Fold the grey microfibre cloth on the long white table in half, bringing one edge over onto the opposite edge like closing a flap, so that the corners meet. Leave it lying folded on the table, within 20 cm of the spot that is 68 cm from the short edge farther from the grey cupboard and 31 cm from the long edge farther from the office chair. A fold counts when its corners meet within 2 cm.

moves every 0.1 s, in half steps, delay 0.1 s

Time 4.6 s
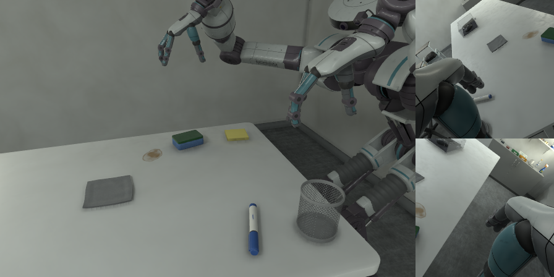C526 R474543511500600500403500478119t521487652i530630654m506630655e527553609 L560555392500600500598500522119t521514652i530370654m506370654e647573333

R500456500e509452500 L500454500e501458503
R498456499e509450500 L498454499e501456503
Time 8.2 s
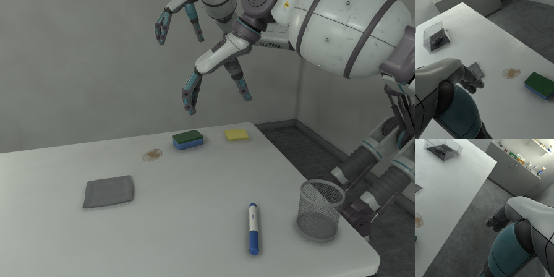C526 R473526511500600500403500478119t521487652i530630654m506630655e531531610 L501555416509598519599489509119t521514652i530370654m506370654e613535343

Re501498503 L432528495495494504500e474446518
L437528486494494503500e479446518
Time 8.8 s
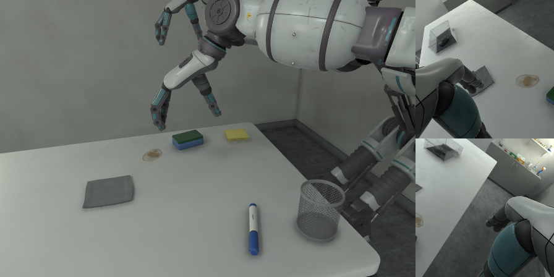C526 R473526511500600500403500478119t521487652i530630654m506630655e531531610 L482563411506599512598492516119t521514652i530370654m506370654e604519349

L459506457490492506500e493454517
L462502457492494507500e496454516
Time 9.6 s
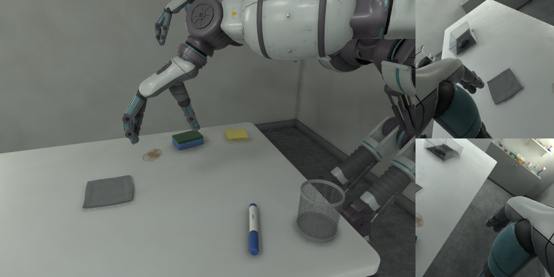C526 R473526511500600500403500478119t521487652i530630654m506630655e531531610 L470564395500600502597500525119t521514652i530370654m506370654e602504355

L496496491497498501500e501492503
L500500496e502496501
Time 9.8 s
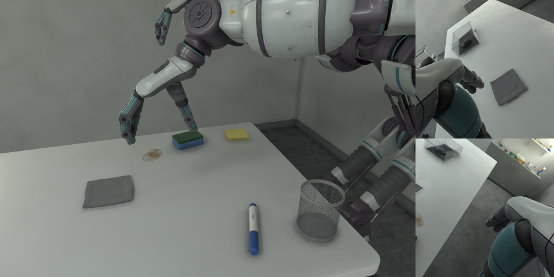C526 R473526511500600500403500478119t521487652i530630654m506630655e531531610 L469563393500600501597500526119t521514652i530370654m506370654e602502356

hold
hold
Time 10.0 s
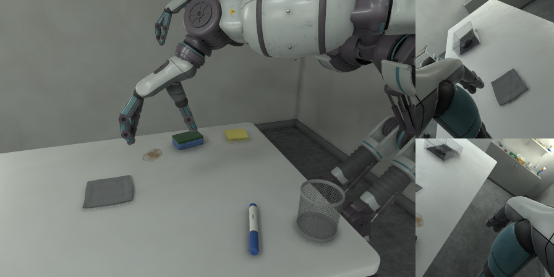C526 R473526511500600500403500478119t521487652i530630654m506630655e531531610 L469563393499600500597501526119t521514652i530370654m506370654e602501356

hold
hold
L479508500t500497501i500503501m500503500
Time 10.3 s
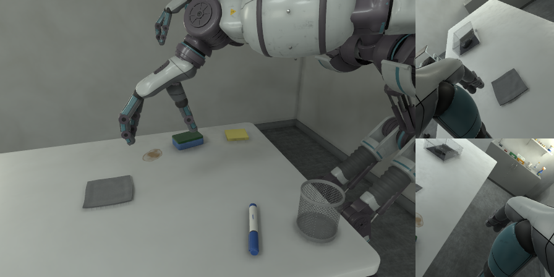C526 R473526511500600500403500478119t521487652i530630654m506630655e531531610 L469563393499600500597501526119t521514652i530370654m506370654e602501356

L458520502t500494501i500507501m500507500
L430534503t500491501i500509501m500510500
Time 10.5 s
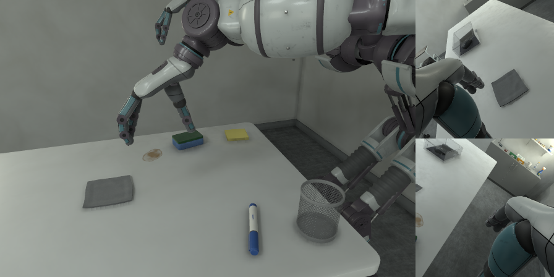C526 R474526511500600500403500478119t521487652i530630654m506630655e531531610 L467564393499600500597501526119t521512652i530372654m506372654e601502357

L412544502499498502500t500490500i500509500m500511500e426522544
L402548501t500490500i500509500m500510500e421524553
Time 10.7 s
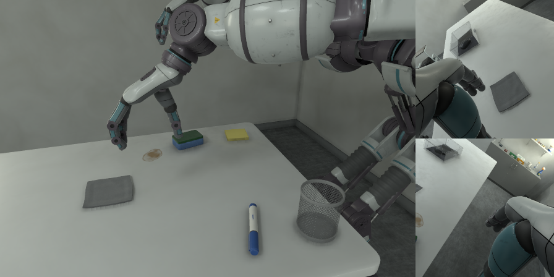C526 R473526511500600500403500478119t521487652i530630654m506630655e531531610 L459568393500600500597500526105t522505653i530380655m506379654e596504360

L403548502t500490500i500510500m500510500e422530555
L409548503t500489500i500510500m500510500e425540555
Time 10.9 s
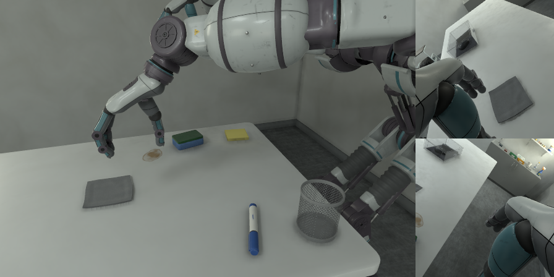C526 R473526511500600500403500478119t521487652i530630654m506630655e531531610 L449573393500600500596500527092t522499653i530386655m506385654e587506365

L414550503t500489500i500510500m500511500e425542557
L417556505499498502500t500489500i500510500m500511500e432542561
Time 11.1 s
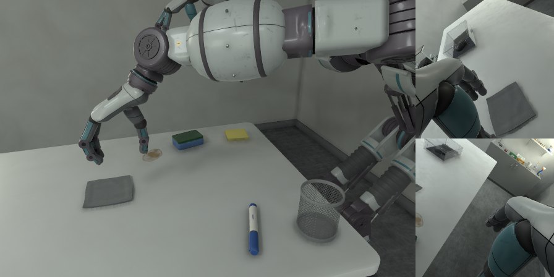C526 R473526511500600500403500478119t521487652i530630654m506630655e531531610 L441577394500600500596500527079t522492653i530393655m506392654e579510371

L420556504t500489500i500511500m500511500
L432554504498498504500t500490500i500511500m500511500
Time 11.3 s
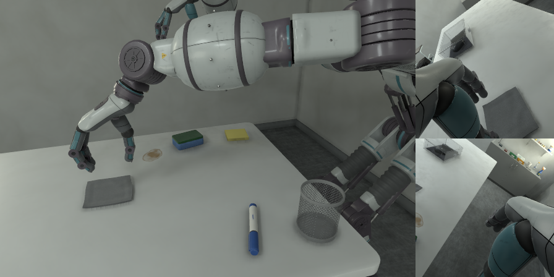C526 R473526511500600500403500478119t521487652i530630654m506630655e531531610 L432583394500600500596500528065t522485653i530399655m506399654e572514377

L445548497t500491500i500511500m500511500
L459538496t500491500i500511500m500510500
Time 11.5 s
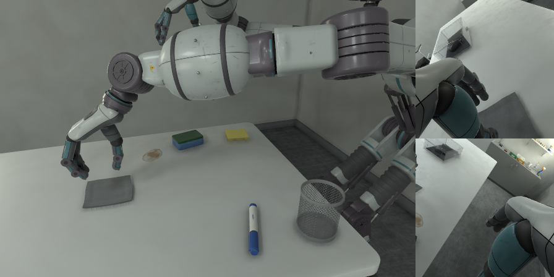C526 R473526511500600500403500478119t521487652i530630654m506630655e531531610 L426588394500600500596500528051t522479653i530407655m506407655e566520383

L471528495t500491500i500506500m500505500
L485516499t500492500i500506500m500505500
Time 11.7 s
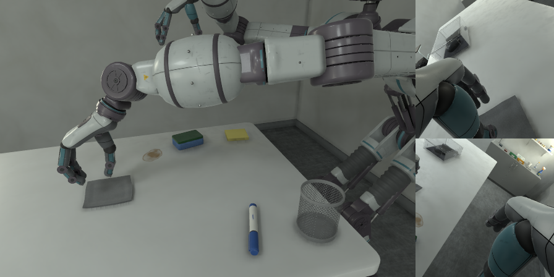C526 R473526511500600500403500478119t521487652i530630654m506630655e531531610 L422592394499600500596501528039t522473653i530413655m506413655e562524387

Lt500498499i500505499m500502499
Lt501487497i500513497m500507498
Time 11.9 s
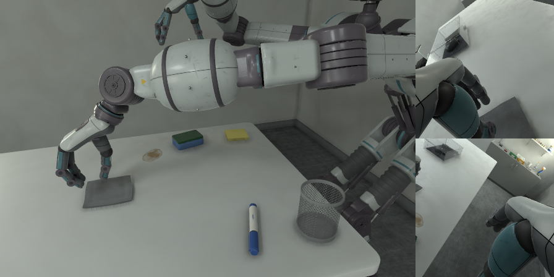C526 R473526511500600500403500478119t521487652i530630654m506630655e531531610 L420594394499600500596501528032t522468653i530416655m506415655e560526389

Lt500499500i500501500m500502500
Lt500495499i500502499m500501500
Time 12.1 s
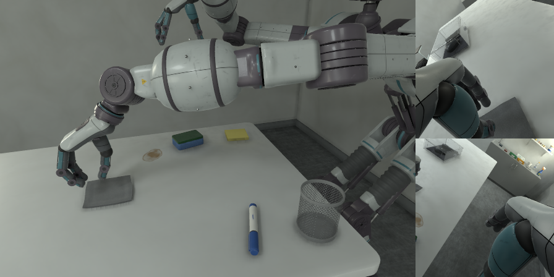C526 R473526511500600500403500478119t521487652i530630654m506630655e531531610 L421593394499600500596501528021t522463652i530424653m506419653e561526389

L495514502t499504501i500494501m500499501
L489538503
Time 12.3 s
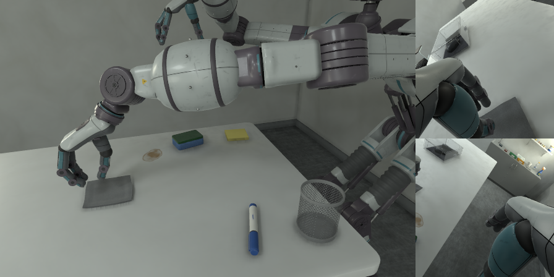C526 R473526511500600500403500478119t521487652i530630654m506630655e531531610 L421593394498600499596502528022t522463652i530422653m506418654e561526389

L489550503
L493542501e495518509
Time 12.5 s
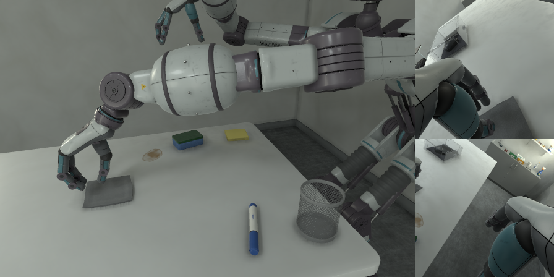C526 R473526511500600500403500478119t521487652i530630654m506630655e531531610 L419598394499600500596501528027t521465653i530418654m506418654e560528390

L498524499e501504503
L502512501
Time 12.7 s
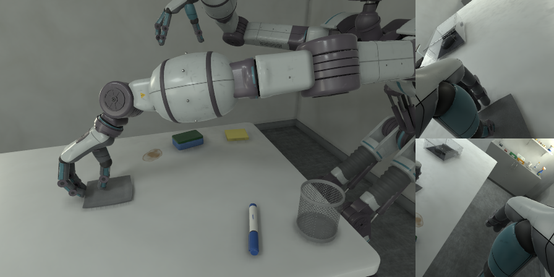C526 R473527511500600500403500478119t521487652i530630654m506630655e531531610 L419602394499600500596501528027t521466653i530418654m506418654e559531391

L502506501
hold
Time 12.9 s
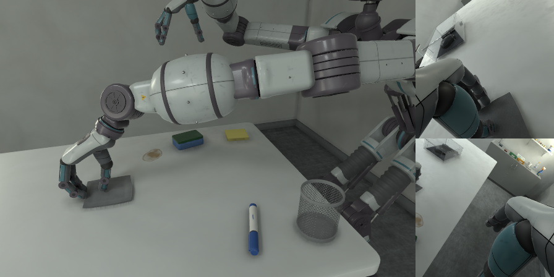C526 R473526511500600500403500478119t521487652i530630654m506630655e531531610 L419602394498600500596502528027t521466653i530418654m506418654e559531391

hold
hold
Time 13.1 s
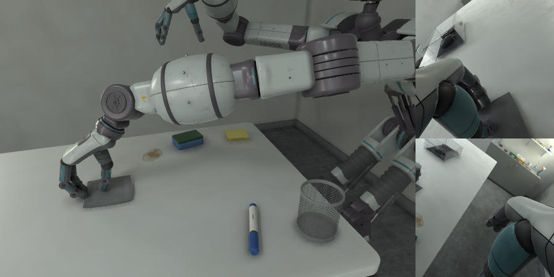C526 R473526511500600500403500478119t521487652i530630654m506630655e531531610 L419603394498600500596502528027t521466653i530418654m506418654e559531391

Lt500500501
Li500501500m500501500
L500504500t500496500i500504500m500505500
L500508500t500495500
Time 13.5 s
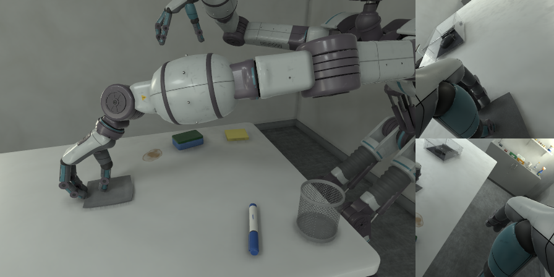C526 R473526511500600500403500478119t521487652i530630654m506630655e531531610 L419603394498600499596502528027t521466653i530418654m506418654e559531391

Lt500495500i500504500m500505500
Lt500495500i500504500m500505500
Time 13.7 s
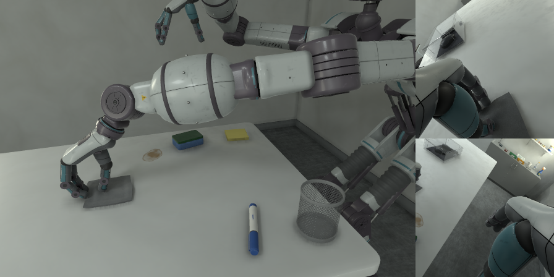C526 R473526511500600500403500478119t521487652i530630654m506630655e531531610 L419603394499600500596502528021t521463653i530421654m506422654e559531391

Lt500495500i500504500m500505500
Lt500495500i500504500m500505500
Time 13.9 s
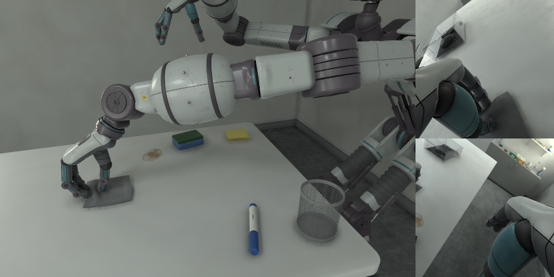C526 R474526511500600500403500478119t521487652i530630654m506630655e531531610 L419603394499600500596502528016t521461653i530423654m506425654e559531391

Lt501495500i500504500m500505500
Lt501494500i500505500m500505500
